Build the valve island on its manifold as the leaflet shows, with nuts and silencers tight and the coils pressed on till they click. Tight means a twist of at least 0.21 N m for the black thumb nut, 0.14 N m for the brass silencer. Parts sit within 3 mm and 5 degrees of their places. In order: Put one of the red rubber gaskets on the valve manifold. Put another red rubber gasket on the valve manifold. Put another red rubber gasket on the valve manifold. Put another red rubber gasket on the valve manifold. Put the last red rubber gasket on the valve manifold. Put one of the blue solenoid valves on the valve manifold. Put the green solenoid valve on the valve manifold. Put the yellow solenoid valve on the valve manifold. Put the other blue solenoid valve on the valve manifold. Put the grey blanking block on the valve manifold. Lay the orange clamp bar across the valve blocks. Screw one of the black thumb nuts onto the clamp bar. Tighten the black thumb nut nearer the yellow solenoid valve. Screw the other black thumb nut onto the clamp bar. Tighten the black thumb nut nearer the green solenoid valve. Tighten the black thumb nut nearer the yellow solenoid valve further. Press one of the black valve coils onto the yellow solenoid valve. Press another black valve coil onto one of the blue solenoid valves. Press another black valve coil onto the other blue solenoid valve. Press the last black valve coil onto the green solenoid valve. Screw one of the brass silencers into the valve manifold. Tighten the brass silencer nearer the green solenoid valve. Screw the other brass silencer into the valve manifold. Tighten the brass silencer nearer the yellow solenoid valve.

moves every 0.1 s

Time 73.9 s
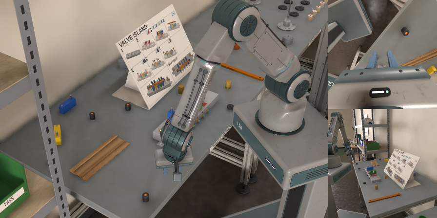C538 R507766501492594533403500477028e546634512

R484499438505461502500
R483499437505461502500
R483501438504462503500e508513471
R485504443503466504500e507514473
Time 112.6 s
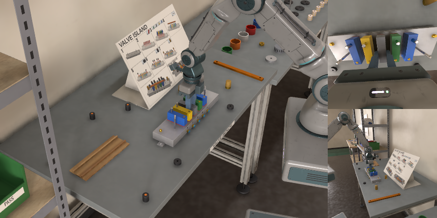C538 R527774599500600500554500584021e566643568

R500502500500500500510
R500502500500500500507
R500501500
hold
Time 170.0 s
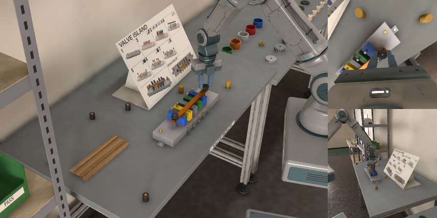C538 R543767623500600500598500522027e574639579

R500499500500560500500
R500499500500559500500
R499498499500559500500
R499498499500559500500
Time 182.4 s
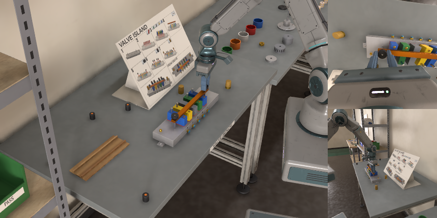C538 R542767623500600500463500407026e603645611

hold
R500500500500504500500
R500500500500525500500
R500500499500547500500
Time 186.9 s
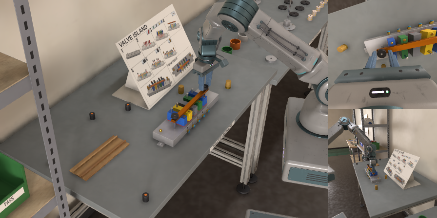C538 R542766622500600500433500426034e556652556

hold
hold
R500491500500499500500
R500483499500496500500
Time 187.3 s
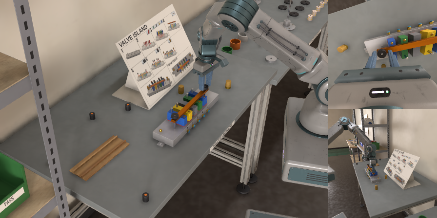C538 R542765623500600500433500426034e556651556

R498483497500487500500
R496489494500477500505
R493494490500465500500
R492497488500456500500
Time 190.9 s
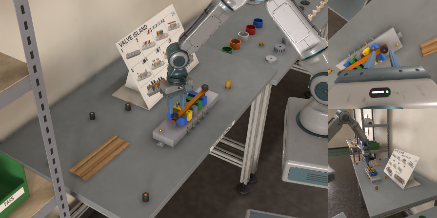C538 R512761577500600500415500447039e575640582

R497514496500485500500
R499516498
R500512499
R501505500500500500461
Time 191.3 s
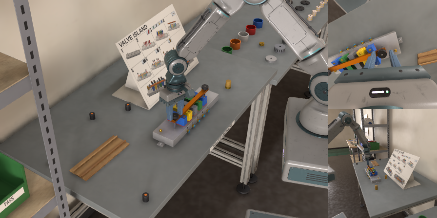C538 R511767576500600500423500436039e572644583

R501501501
R500500501
hold
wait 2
R500500500500524501500
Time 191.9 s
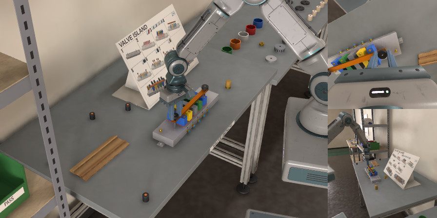C538 R512767576500600500424501435026e572644583

R500500500500549501500
R500500500500559500500
R500500500500559500500
R500500500500559500500
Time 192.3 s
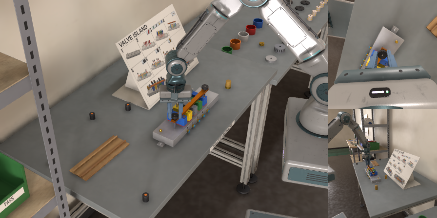C538 R511767576500600500400500508026e570642575

R500499500500559500500
R501499500500559500500
R501499500501559500500
R501499500501559500500
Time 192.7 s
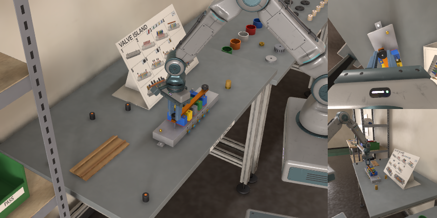C538 R511767576500600500442500582026e567641567

R501499500500559500500
R501499500500559500500
R501499499500558500500
R501499499500559500500
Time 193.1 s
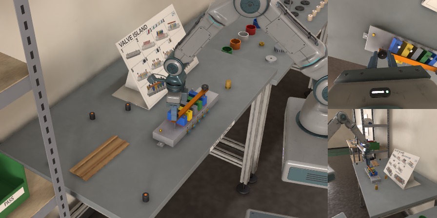C538 R511767576500600500525500597026e565641558

R501499499500559500500
R501499499500559500500e494504474
R501499498500559500500
R501499498499559500500
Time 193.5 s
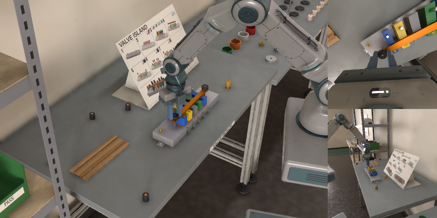C538 R511767576500600501590500543026e562642547

R500499498499555500500
R500499498500535500500
R500498498500514500500
hold
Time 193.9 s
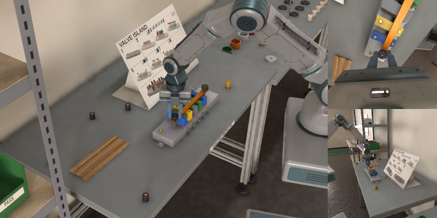C538 R512767576500600501600500492026e561644542

hold
R500498498499500500510
R500498498499500500508
hold
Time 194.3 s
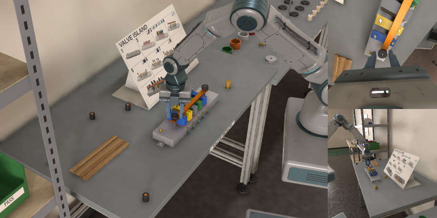C538 R511767576500600500600500492034e561644542

hold
R500501500500500500500
R500501501
hold
hold
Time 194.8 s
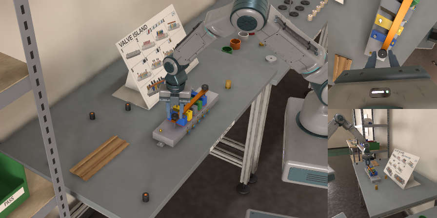C538 R511767576500600500600500492034e561644542

hold
R500491499
R500484496500498500500
R496486485500489500500
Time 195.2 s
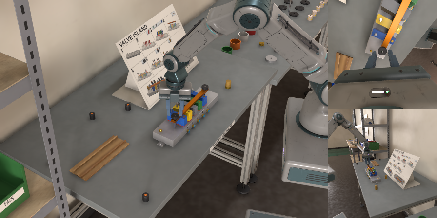C538 R511763575500600500600500494034e563642541

R491493472500478500507
R486501456500467500500
R484506446500460500500
R483509442500457500500
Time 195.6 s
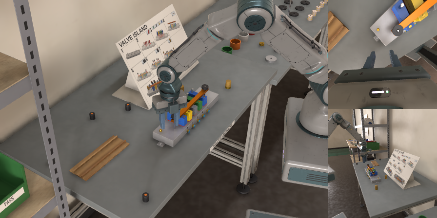C538 R505764555500600500590500544041e563641536

R482509442500456500500
R482510441500455500500
R482510441500455500500
R483510441500455500500
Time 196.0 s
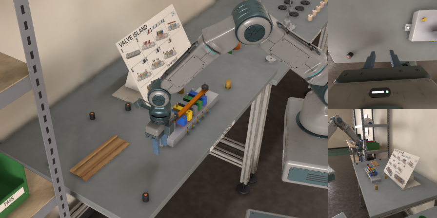C538 R497768530500600500543500590041e560646529

R483509441500456500500
R483509441500456500500
R482510443500457500500
R484513449499461500500
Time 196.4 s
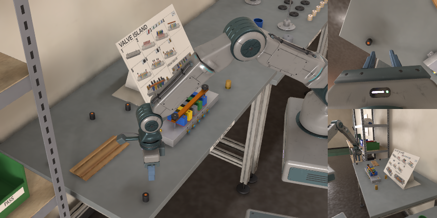C538 R490772505501600501479499598041e555655522

R488514458499468500500
R493514474500480501500
R497513488500491501500
R499509497
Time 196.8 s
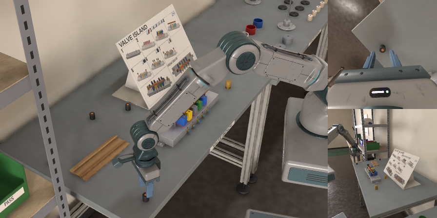C538 R487778495500600501455500589041e552663518

R499505501
R500502501
hold
hold
R500500500
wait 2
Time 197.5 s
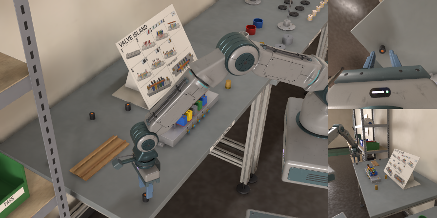C538 R487779496500600500455500589041e551664518

R500505500
R499511500
R499517500
R499519500
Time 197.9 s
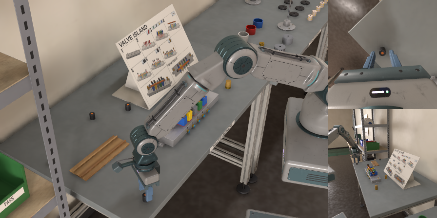C538 R487783496500600500455500590041e550667518

R500513501
R500506501
hold
hold
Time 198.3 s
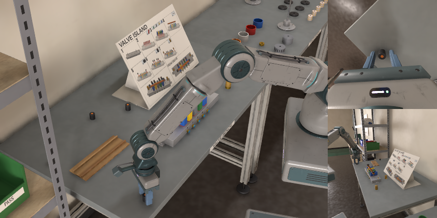C538 R487787496500600500455500590041e549669518

R500500500500500500460
hold
hold
hold
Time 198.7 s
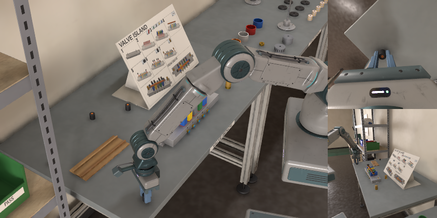C538 R487787496500600500455500590021e549670518

hold
hold
R502490504500501500500
R503480511500503500500
R507475528500508500500
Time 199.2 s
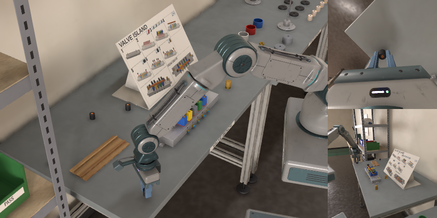C538 R488782499500600500458500591021e550666519

R512478546500513500500
R515480557499517500500e512468525
R517480561499518499500
R517481562500519499500
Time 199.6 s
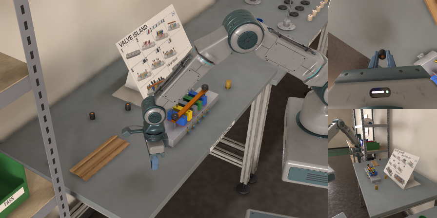C538 R494773523500600499482500598021e555653529

R516481562501519499500
R516481562500518500500
R517481561500518500500
R517481562500518499500
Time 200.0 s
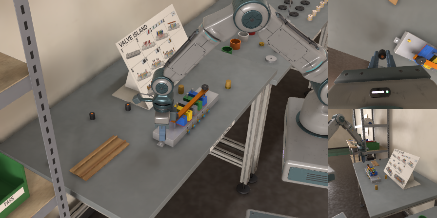C538 R501765550500600500510500600021e561643542

R517481562500518499500
R516482562500519500500
R516482562500519500500
R516481562501518500500
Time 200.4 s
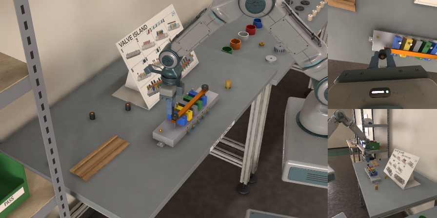C538 R508757576500600500537500593021e567637553

R516484559500517500500
R514495550500515500500
R510507538500511499500
R505517521501506499500
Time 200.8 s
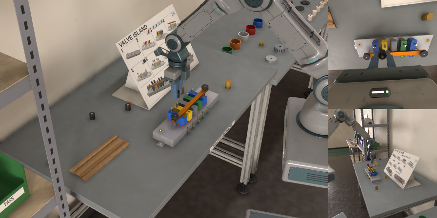C538 R514756596500600499554500584021e569637562

R502521508501502500500
R501515502
R500507500
R500502499
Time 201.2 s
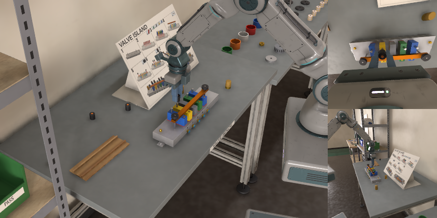C538 R514762597500600500555500584021e567640564

R500501499
R500501500
hold
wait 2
R500501500
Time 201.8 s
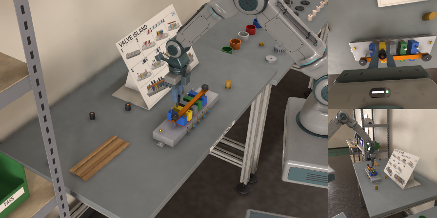C538 R514762597500600500555500584021e566641564

R501504501500501500500
R501507501
R500508500
R500509499
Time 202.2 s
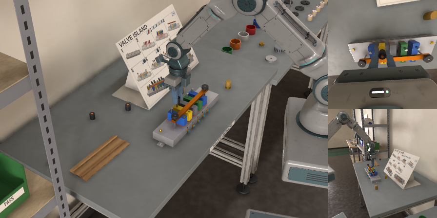C538 R514765597500600500555500583021e565642565

R500509500
R500508500
R500507500
R500505500
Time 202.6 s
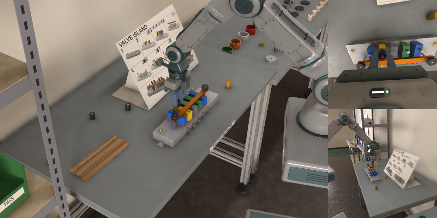C538 R514768597500600500555500583021e564644565

hold
hold
R501503500
R501507500
R501509500
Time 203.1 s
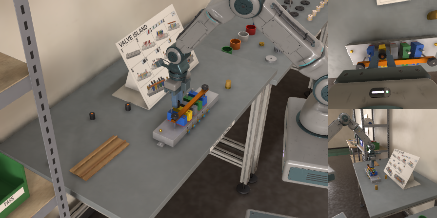C538 R514769597500600500555500583021e563644566

R501511500
hold
hold
hold
R501504500
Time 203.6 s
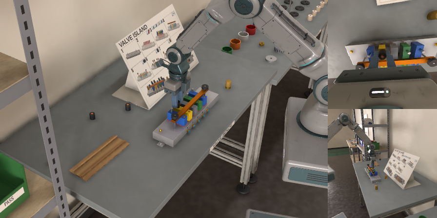C538 R514769597500600500555500583021e563645566

R501499500
R501498500
hold
hold
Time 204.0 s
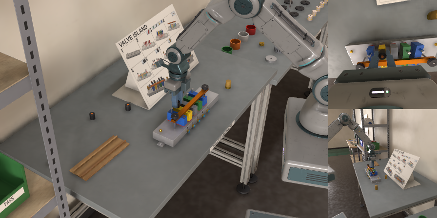C538 R514769597500600500555500583021e564644566

R501498500500500500510
R501498500500500500507
hold
hold
